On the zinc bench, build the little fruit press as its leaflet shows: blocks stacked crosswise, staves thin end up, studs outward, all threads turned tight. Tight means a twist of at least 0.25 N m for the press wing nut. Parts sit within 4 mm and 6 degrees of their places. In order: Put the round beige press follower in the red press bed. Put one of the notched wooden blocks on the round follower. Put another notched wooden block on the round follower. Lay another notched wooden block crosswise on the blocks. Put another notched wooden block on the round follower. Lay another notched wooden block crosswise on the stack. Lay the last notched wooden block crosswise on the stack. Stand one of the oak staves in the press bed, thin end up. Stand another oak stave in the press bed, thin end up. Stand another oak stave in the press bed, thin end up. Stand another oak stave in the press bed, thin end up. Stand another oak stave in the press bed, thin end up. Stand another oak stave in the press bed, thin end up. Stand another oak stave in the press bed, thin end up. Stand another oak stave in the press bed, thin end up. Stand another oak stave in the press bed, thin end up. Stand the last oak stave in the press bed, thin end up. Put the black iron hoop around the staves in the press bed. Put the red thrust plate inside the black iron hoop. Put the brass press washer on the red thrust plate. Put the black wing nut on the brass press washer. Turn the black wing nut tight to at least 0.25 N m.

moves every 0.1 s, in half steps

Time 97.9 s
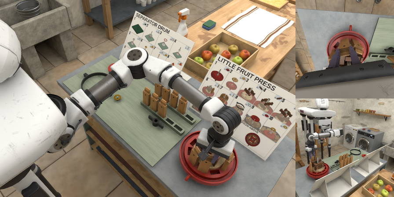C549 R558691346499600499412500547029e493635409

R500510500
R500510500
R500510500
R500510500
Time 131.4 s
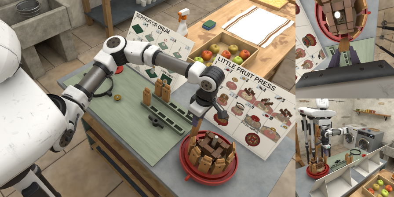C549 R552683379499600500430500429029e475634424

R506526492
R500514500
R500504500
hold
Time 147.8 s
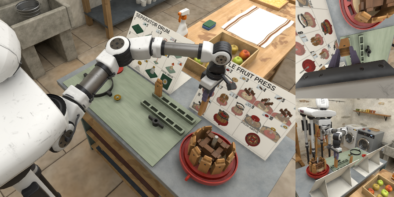C549 R567681408500600500437500422029e478632421

R560498428501410498500
R554500423500410500500
R549502417500408497500
R540504411501408498500
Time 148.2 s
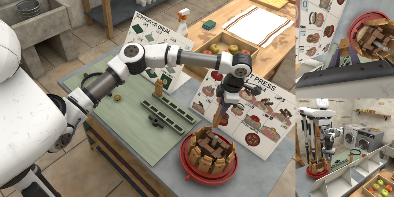C549 R579681392499600500499500400029e491631410

R533506408501422498500
R527510406500442500500
R519518427498464499500
R508528461
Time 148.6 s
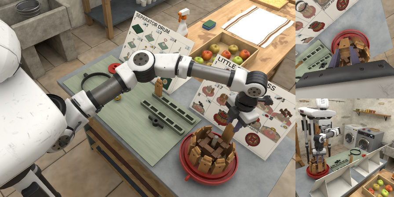C549 R585683373500600500542500409029e498631400

R503526490500496500500
hold
hold
hold
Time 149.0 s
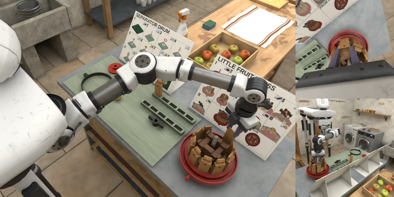C549 R585687372500600500544500410029e499632400

hold
hold
R498502499
R498506499498500499500
R500510500
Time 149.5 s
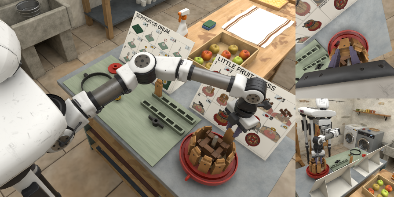C549 R585688372500600499544499410029e499633401

R500510500
R500510500
R500510500
R500510500
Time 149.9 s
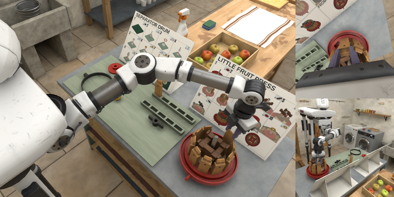C549 R585690372500600499544499410029e499634401

R500510500
R500510500
R500510500
R500510500
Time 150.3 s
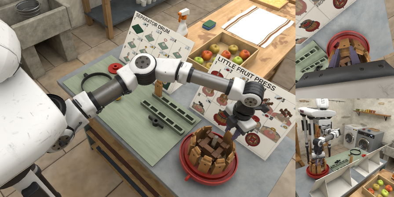C549 R585692372500600499544499410029e499635401

R500512500
R500512500
R500510500
R500510500
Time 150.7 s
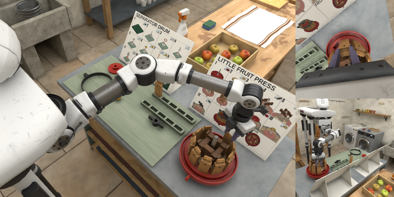C549 R585694372500600499544499410029e499636402

R500510500
R500508500
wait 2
R500500500500500500510
R500500500500500500508
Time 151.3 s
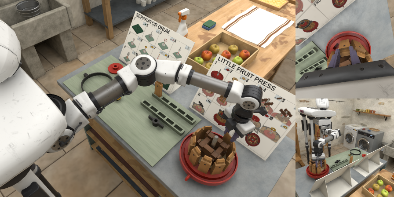C549 R585696372500600499544499410029e499636402

hold
hold
hold
hold
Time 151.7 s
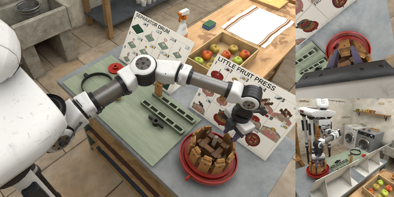C549 R585696372500600499544499410037e499636402

R500490500
R500470500
R490454510
R476452527
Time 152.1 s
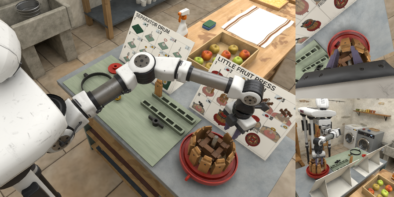C549 R584689373500600499544499410037e498634402

R454462553500496500500
R432476579500490500500
R418488599500488500500
R412494604499486502500
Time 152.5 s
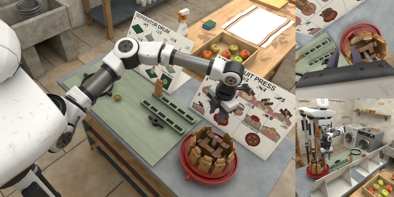C549 R569684391501600500550499413037e484629415

R412496604499486502500
R413498602500486500500
R413500602500486500500
R411500601500486503500
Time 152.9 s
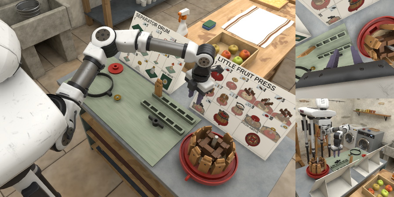C549 R551684413501600500559499419037e463626428

R413502602500486503500
R413502602499486502500
R413504602500486500500
R413508602500486500500e413512521
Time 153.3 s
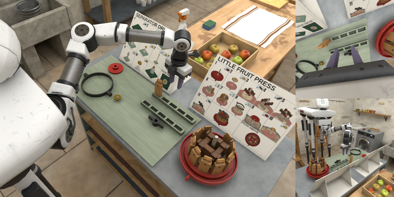C549 R532684435501600500566499425037e443626434

R416514598502488501500
R420522593500490503500
R439532570499494502500
R467544538
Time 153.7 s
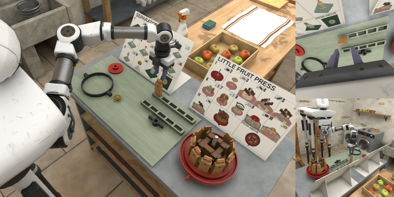C549 R518690452500600499571499430037e429629437

R491550513
R499548502
R501540498
R501534498
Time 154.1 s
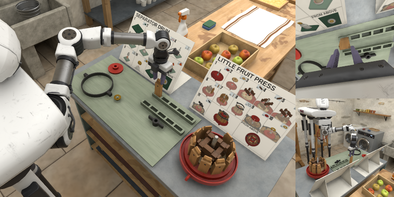C549 R517699452500600499571499430037e428634438

R500524500
R500512500
hold
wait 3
R500500500500500500463
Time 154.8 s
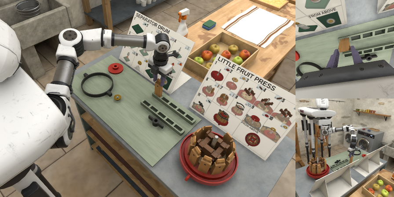C549 R517702452500600499571500430037e428636439

hold
hold
hold
hold
hold
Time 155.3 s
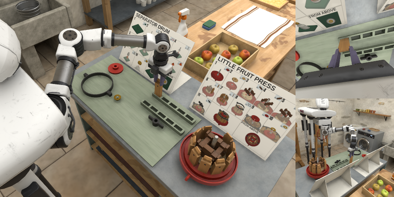C549 R517702452500600499571500430029e428636439

R500488500
R500468500
R501446498500502500500
R506430495500506500500
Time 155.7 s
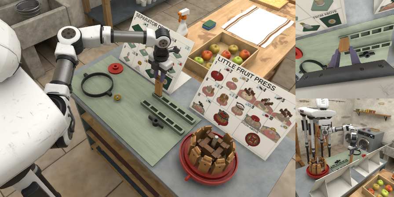C549 R517694452500600499570499429029e428633438

R524424480500528500500
R552430463500560500500
R577444452502582501500
R593460451502590501500
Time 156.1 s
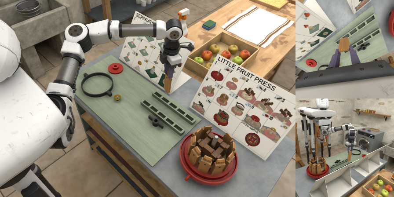C549 R529680444500600500531500405029e437628436

R600472454500594500500
R607482459500594500500
R611488460500594500500
R612492458500594500500
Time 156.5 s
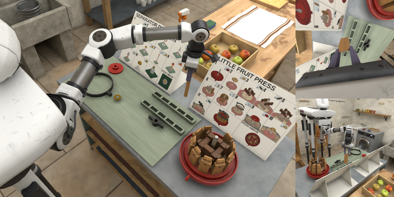C549 R552676435499600500464499407029e460630431

R609496456500594500500
R601498453501594498500
R591500443501594498500
R578500433501594498500
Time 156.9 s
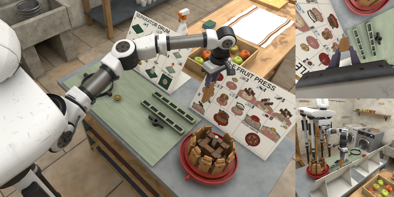C549 R573676423500600500413500451029e482633419

R560502418500594500500
R540504401500594500500
R521508387498592499500
R502512375498588499500
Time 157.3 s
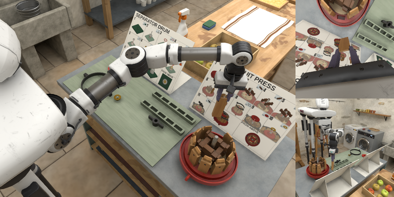C549 R580677401500600500402500517029e491635411

R488520377498572499500
R481530390500548500500
R482536423499524502500
R491538461499510502500
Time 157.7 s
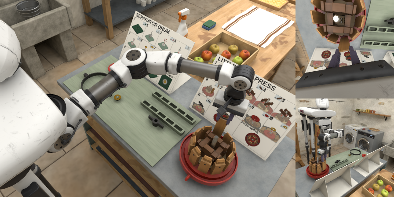C549 R577684381500600500412500547029e492637411

R497530490
R500516500
hold
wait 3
R499502502
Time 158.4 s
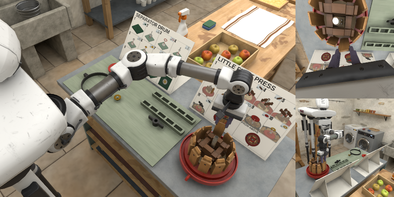C549 R577687381500600500412500547029e492639412

R499506502498498499500
R499510502
R500510500
R500510500
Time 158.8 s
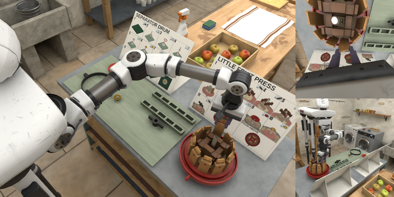C549 R576689381501600499411501547029e491640413

R500510500
R500510500
R500510500
R500510500
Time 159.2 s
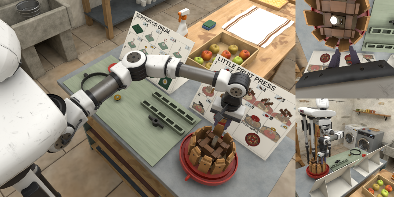C549 R576691381501600499412501547029e491641413

R500510500
R500510500
R500510500
R500510500
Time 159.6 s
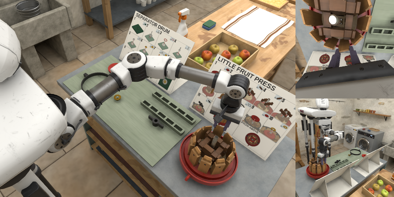C549 R576693381501600499411501546029e491642413

R500510500
R500510500
R500510500
R500508500
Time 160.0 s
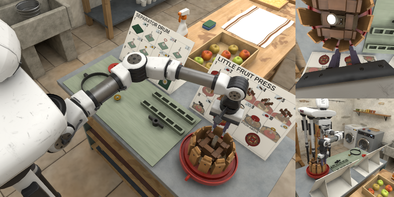C549 R576695381501600499411501546029e491643413

hold
hold
R500502500500500500510
R500502500500500500507
hold
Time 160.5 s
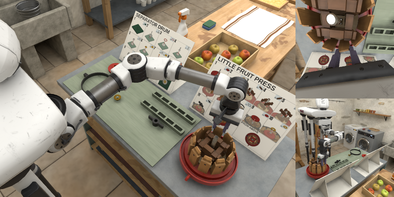C549 R576696381501600499411501546029e491643413

hold
R500496500
R500478500
R497460500
